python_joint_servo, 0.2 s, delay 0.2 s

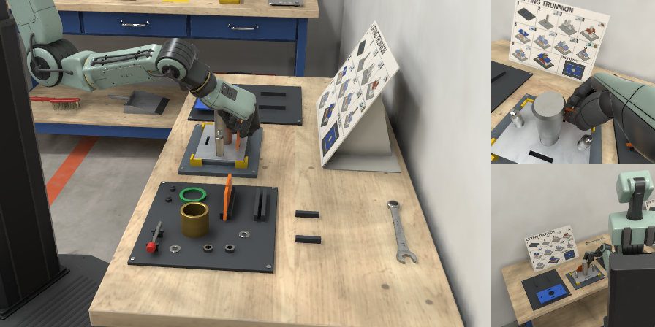R joints -7 9 97 29 -75 -8, 586 200 932, -16 36 -92, 92 39 -1, 0, tips 20 47 148, 32 65 150, 9 66 149, -14 52 67. Torso joints 761. Base. Camera 1238 -874 1512, -45 76 -47, 86 51 1
arm.servo_j([-0.120, 0.160, 1.688, 0.506, -1.307, -0.141])
arm.gripper.move(0.000)
arm.move_thumb(0.020, 0.047, 0.148)
arm.move_index(0.032, 0.065, 0.150)
arm.move_middle(0.009, 0.066, 0.149)
arm.move_ring(-0.014, 0.052, 0.067)
torso.move(0.761)
base.move(0.000, 0.000, 0.000)

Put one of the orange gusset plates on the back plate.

arm.servo_j([-0.108, 0.158, 1.660, 0.542, -1.288, -0.166])
arm.move_thumb(0.025, 0.075, 0.135)
arm.move_index(0.027, 0.049, 0.143)
arm.move_middle(0.007, 0.053, 0.143)
